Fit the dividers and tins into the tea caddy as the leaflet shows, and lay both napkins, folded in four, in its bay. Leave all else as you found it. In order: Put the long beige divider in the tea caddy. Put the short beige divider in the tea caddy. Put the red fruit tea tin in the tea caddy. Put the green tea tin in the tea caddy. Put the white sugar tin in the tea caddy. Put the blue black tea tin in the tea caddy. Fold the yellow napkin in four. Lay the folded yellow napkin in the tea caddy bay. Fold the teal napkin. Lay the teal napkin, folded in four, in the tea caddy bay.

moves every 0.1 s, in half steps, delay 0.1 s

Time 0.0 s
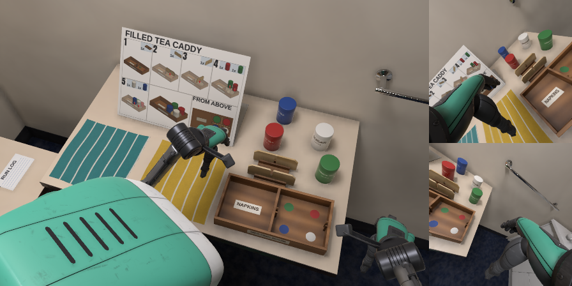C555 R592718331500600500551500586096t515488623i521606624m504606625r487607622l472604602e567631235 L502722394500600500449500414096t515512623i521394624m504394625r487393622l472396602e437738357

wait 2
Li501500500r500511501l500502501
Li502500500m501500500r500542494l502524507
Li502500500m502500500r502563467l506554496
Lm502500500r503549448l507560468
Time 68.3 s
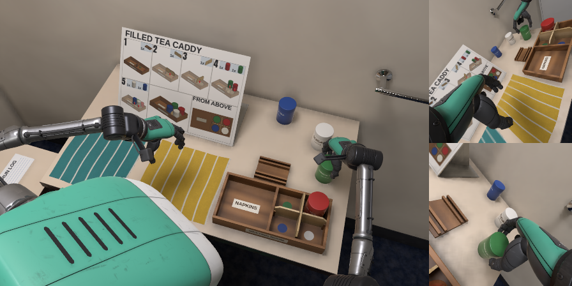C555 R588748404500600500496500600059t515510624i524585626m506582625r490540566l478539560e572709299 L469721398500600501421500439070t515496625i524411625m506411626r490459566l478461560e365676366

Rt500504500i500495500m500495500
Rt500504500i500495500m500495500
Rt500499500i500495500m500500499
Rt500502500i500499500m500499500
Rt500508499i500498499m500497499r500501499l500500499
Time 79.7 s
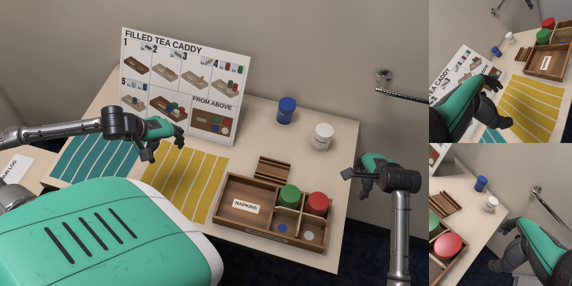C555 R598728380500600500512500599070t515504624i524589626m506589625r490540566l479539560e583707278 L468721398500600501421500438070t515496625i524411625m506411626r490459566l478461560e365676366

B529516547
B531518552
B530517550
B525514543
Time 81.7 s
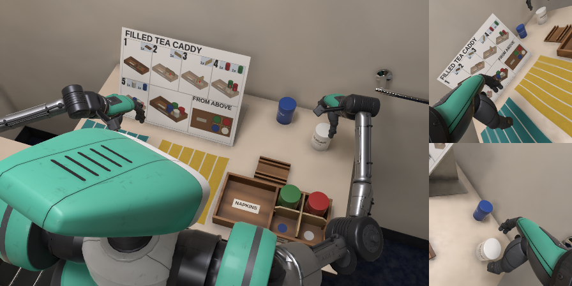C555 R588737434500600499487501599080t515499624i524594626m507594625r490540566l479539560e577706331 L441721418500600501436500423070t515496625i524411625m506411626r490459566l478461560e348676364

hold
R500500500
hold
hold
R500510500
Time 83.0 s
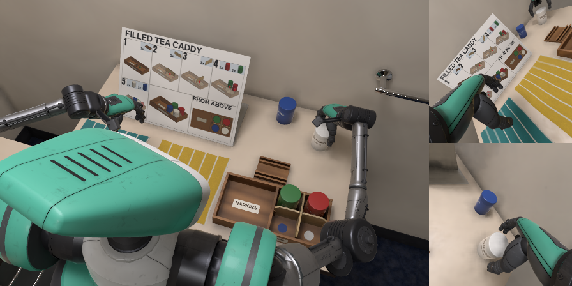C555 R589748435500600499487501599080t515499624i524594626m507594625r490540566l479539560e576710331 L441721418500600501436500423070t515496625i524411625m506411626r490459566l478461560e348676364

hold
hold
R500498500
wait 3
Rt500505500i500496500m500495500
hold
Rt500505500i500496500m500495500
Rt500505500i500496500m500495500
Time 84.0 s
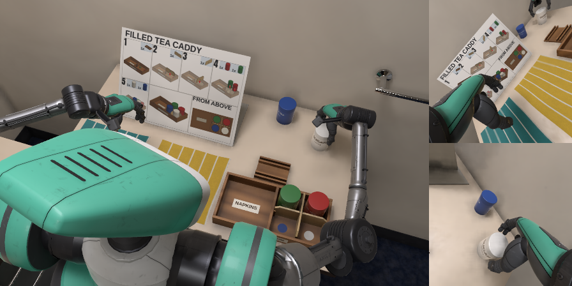C555 R589748435500600499487501599071t515504624i524590626m506590625r490540566l479539560e576710331 L441721418500600501436500423070t515496625i524411625m506411626r490459566l478461560e348676364

Rt500505500i500496500m500495500
Rt500505500i500496500m500495500
Rt500504500i500496500m500495500
Rt500504500i500496500m500495500
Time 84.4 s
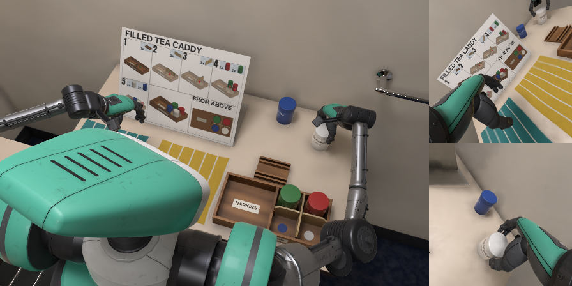C555 R589748435500600499487501599059t515510624i524585626m506583625r490540566l479539560e576710331 L441721418500600501436500423070t515496625i524411625m506411626r490459566l478461560e348676364

Rt500504500i500495500m500495500
Rt500504500i500495500m500495500
Rt500499500i500495500m500499500
Rt500504500i500499500m500499500
Rt500510500i499498500m500497499r500500498l500500498
Rt501515498i499496499m500494498r500500497
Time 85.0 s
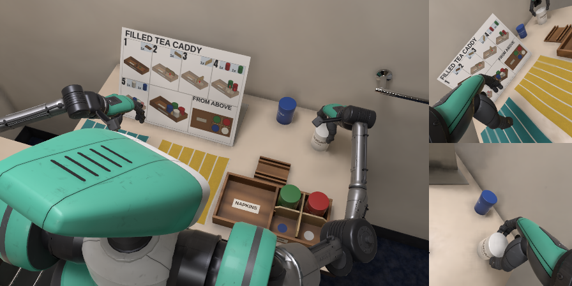C555 R589748435500600499487501599054t515511624i524580626m506579626r490540566l479539559e576710331 L441721418500600501436500423070t515496625i524411625m506411626r490459566l478461560e348676364

Ri499494499r500500497l501500497
Rt501513498i500492499m500492498r500500497
Rr500500497l501500498
R498498499r500500497l500500498
hold
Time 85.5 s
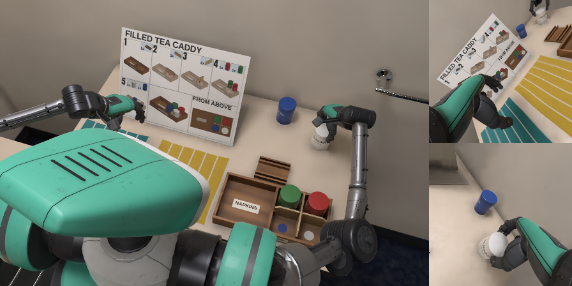C555 R589748435500600499487501599051t515513624i524580625m507578625r490540561l479540555e576710331 L441721418500600501436500423070t515496625i524411625m506411626r490459566l478461560e348676364

R500490500r500501497l500500498
R501474498
R498458495500498500500t501514499r500501498l500501498
R495452490
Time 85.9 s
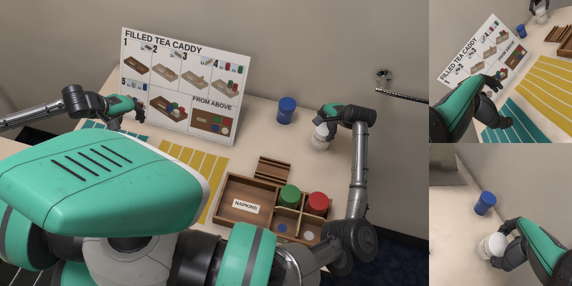C555 R589745435500600499487501599051t515513624i524580625m507578625r490541558l479540553e577708330 L441721418500600500436500423070t515496625i524411625m506411626r490459566l478461560e348676364

R492450482500496500500r499501498l500501498
R492450469502490501500
R490450456500488500500
R489450443500486500500r500502499l500501500
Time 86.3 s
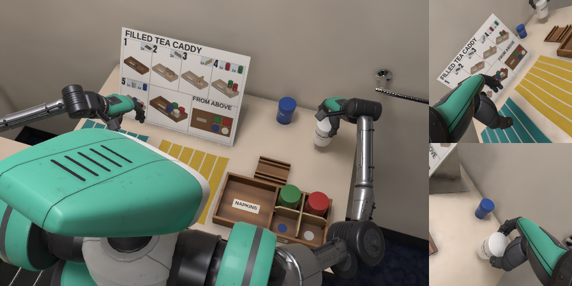C555 R587736431501600500483500599051t515513624i524580625m507578625r490542556l478541551e579707328 L441721418500600500436500423070t515496625i524411625m506411626r490459566l478461560e348676364

R486454433499484502500
R485460429499484502500
R482470426497482501500e525482437
R480482425497478501500
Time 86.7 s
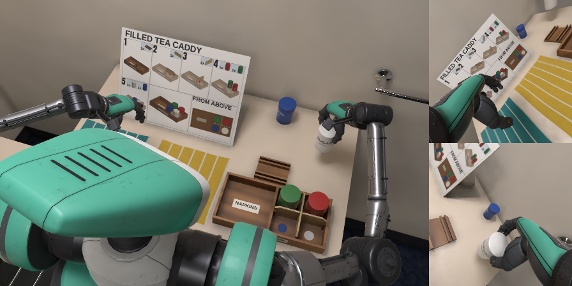C555 R584725416501600501471500596051t515513624i524580625m507578625r490543556l478542551e585704313 L441721418500600500436500423070t515496625i524411625m506411626r490459566l478461560e348676364

R481490423499476502500
R482488419499474502500
R481486417497474501500
R482486415497474501500
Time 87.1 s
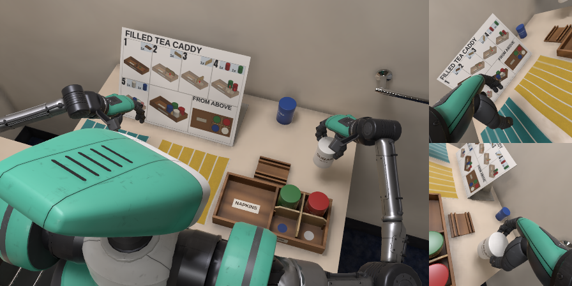C555 R581723402501600501457500590051t515513624i524580625m507578625r490543556l478542551e588700301 L441721418500600500436500423070t515496625i524411625m506411626r490459566l478461560e348676364

R482488419499474502500e506444424
R482492427499476502500e498474440
R480496431497478501500
R480502431497478501500
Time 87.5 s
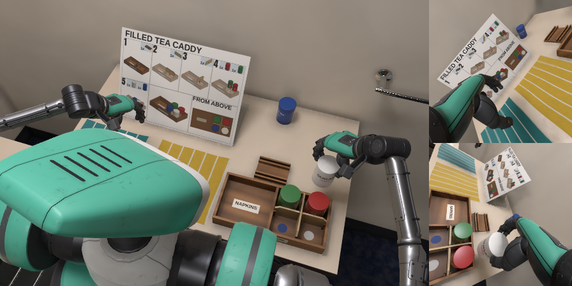C555 R576720383501600501440500580051t515513624i524580625m507578625r490543556l478542551e589693284 L441721418500600500436500423070t515496625i524411625m506411626r490459566l478461560e348677364

R480500431499480502500
R483506430497482501500
R484510433498484499500e467546467
R486516440498486499500e471530464
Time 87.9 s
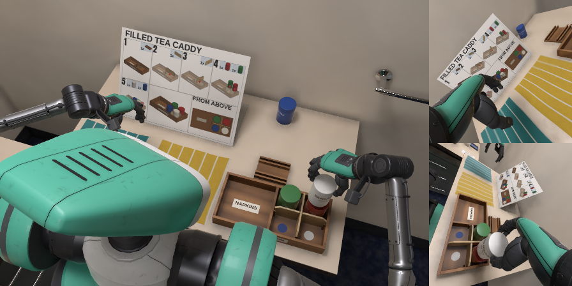C555 R572721369500600501429500571051t515513624i524580625m507578625r490543556l478542551e582707277 L441721418500600501436500423070t515496625i524411625m506411626r490459566l478461560e348676364

R487516447497488501500
R490516456497490501500
R491510465498492499500
R495506479498494499500
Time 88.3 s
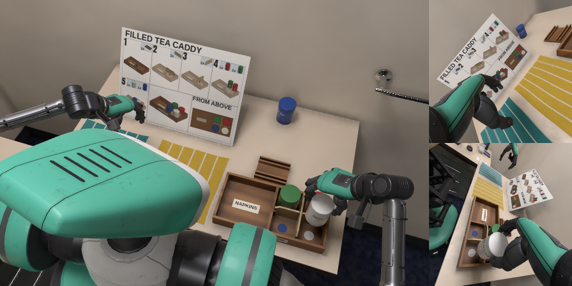C555 R569724358501600500424500565051t515513624i524580625m507578625r490543556l478542551e576712271 L441721418500600500436500423070t515496625i524411625m506411626r490459566l478461560e348676364

R499502491
hold
hold
hold
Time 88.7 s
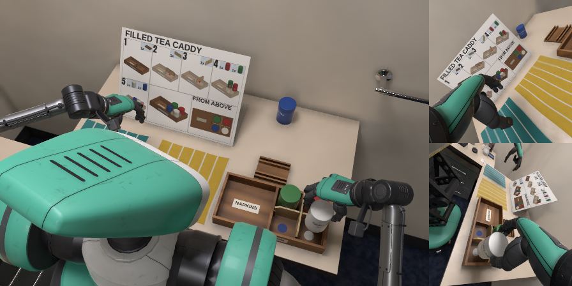C555 R569725356501600500422501563051t515513624i524580625m507578625r490543556l478542551e576713271 L441721418500600501436500423070t515496625i524411625m506411626r490459566l478461560e348676364

R500500500
R498504499
R498508499
R500510500
R500510500
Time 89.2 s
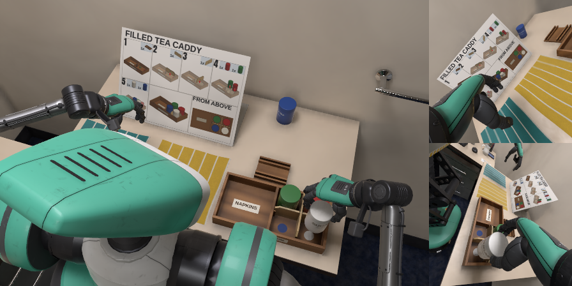C555 R569726356501600500422501563051t515513624i524580625m507578625r490543556l478542551e576713270 L441721418500600501436500423070t515496625i524411625m506411626r490459566l478461560e348676364

R500512500
R500512500
R500510500
R500510500t502514498i498493499m500494499
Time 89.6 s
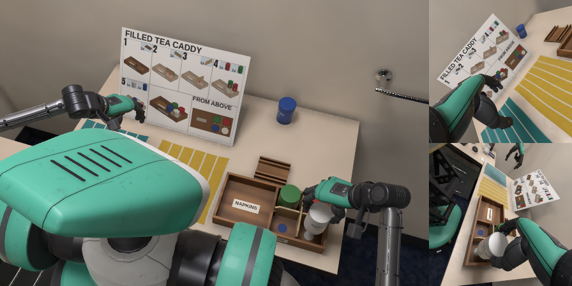C555 R569729356501600500422501563051t515513624i524580625m507578625r490543556l478542551e575714270 L441721418500600501436500423070t515496625i524411625m506411626r490459566l478461560e348676364

R500510500
R501510498
R501510498
R500510500
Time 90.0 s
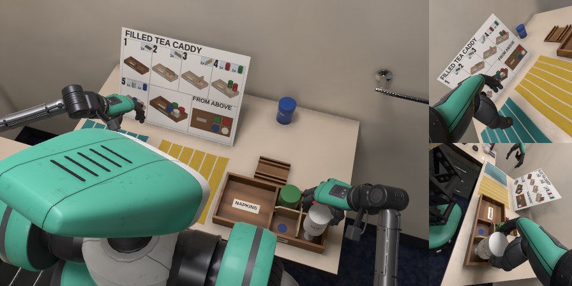C555 R569731356501600500422501563051t516513624i524580625m506578625r490543556l478542551e574715269 L441721418500600501436500423070t515496625i524411625m506411626r490459566l478461560e348676364

R500508500
R500510500t500513498
R500510500
R500510500
